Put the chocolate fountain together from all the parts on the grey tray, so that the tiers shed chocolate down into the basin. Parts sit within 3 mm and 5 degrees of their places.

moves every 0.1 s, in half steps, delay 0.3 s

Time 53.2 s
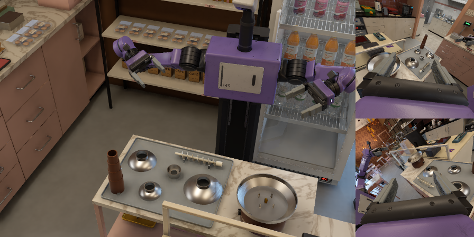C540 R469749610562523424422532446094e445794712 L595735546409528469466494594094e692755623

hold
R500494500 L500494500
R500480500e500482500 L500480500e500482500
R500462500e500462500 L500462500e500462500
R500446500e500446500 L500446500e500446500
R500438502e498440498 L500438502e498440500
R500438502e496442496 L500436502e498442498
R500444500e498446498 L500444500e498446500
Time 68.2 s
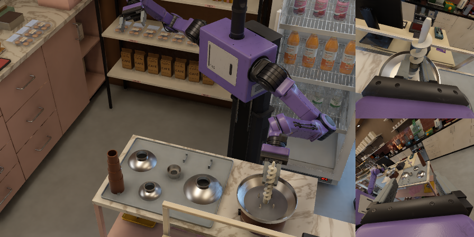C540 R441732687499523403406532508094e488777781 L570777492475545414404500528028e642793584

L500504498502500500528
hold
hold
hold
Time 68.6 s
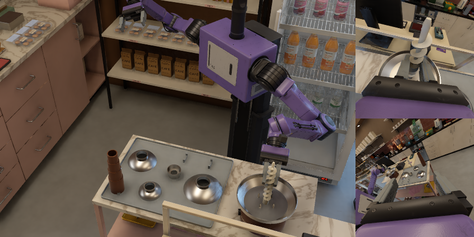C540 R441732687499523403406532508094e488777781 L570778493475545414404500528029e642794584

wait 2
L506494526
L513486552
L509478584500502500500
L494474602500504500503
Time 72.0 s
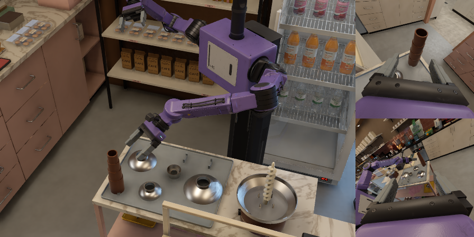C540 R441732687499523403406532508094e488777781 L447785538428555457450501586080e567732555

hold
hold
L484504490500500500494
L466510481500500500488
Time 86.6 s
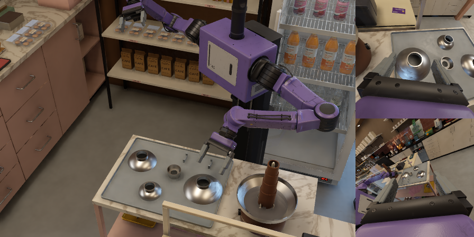C540 R441732687499523403406532508094e488777781 L522804534451563440422500563093e631758559

hold
hold
L490514490500500500492
L482528478500500500486
L476540470
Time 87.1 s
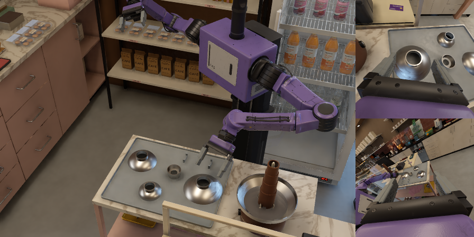C540 R441732687499523403406532508094e488777781 L521805534451563440423500564093e631758558

L474542468500500500497
L476540472
L480532476
L488520486
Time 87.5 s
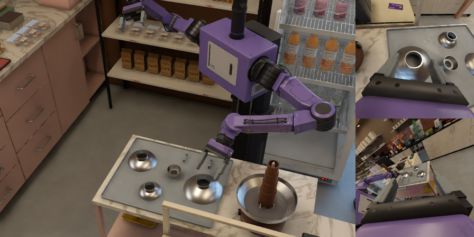C540 R441732687499523403406532508094e488777781 L518810530451563440423500563076e625754555

hold
L498502498
hold
hold
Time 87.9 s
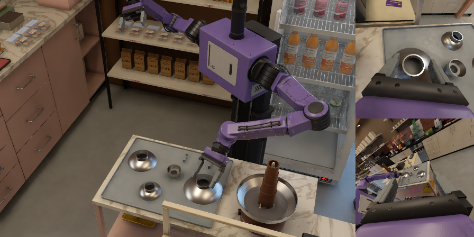C540 R441732687499523403406532508094e488777781 L515815527451563440423500563076e621752553

L500500500500500500460
L500500500500500500460
L500500500500500500460
L500500500500500500490
L500500500500500500490
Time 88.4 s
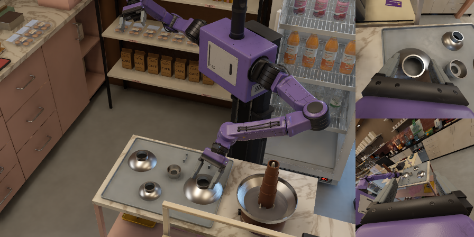C540 R441732687499523403406532508094e488777781 L515815527451563440423500563075e621751553

L500500500500500500490
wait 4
L500474500
L502446498
L508410494500498500500
L518390490500494500500
L532378484500488500500
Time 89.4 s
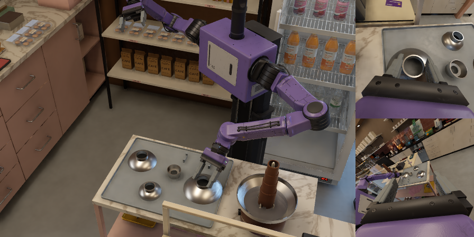C540 R441732687499523403406532508094e488777781 L515814527451564440423500563058e621751553

L542374473500484500500
L550372469500482500500
L551372465500480500500
L553372465500478500500
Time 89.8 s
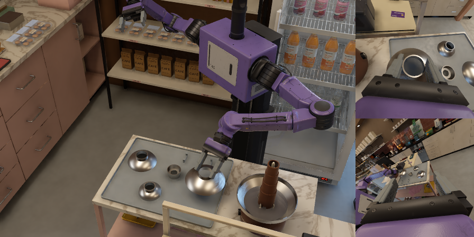C540 R441732687500523403406532508094e488777781 L517798525453564439421500561058e627753556

L553372465500478500500
L554372467500478500500
L555372465498478500500
L557374463498478500500
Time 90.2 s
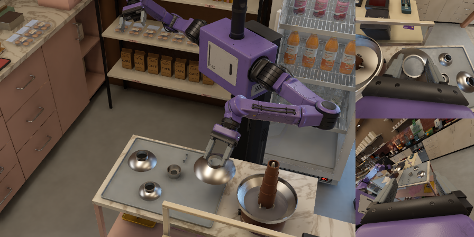C540 R441732687500523403406532508094e488777781 L526776520460564434415500552058e631755558

L561378461498478500500
L565382459500478500500
L571390455500478500500
L581402451500478500500
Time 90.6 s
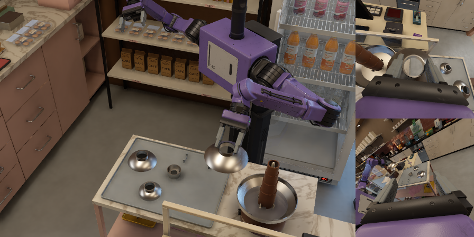C540 R441732687499523403406532508094e488777781 L536753513469564429408500540058e630751558

L589418445498478500500
L599448439498480500500
L605480434498482500500
L599512437500484500500
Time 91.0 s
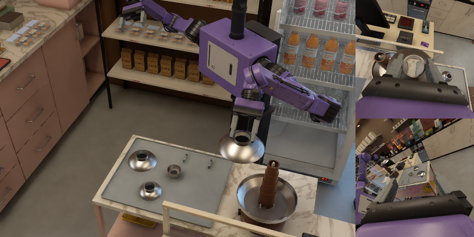C540 R441732687499523403406532508094e488777781 L547737506477564427405500530058e629747558

L583536447500486500500
L555552463e524550516
L530560482e524542518
L514564492e520540518
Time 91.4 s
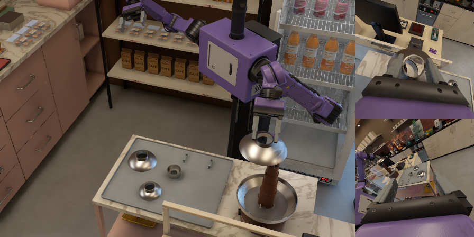C540 R441732687500523403406532508094e488777781 L565732495485563424402500520058e633754560

L506564498
L502562500
L500562502
L500562502
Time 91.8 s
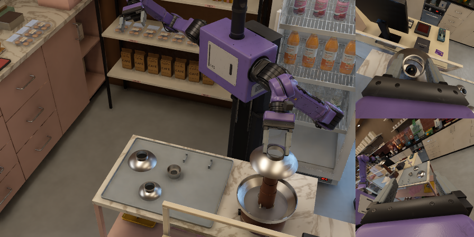C540 R441732687499523403406532508094e488777781 L571743491487563424401500517058e636762562

L500564502
L500564502
L500562500
L500562500
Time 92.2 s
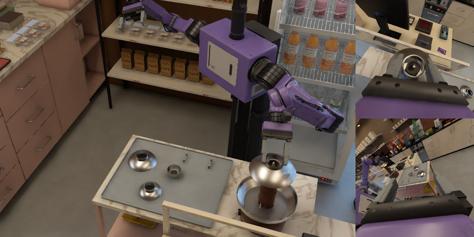C540 R441732687499523403406532508094e488777781 L571752491487563423401500517058e638766565

L500558500
L500540502
L500520502
hold
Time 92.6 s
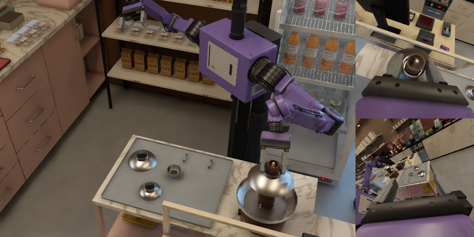C540 R441732687499523403406532508094e488777781 L571764491487563424401500516058e640773569

hold
hold
hold
hold
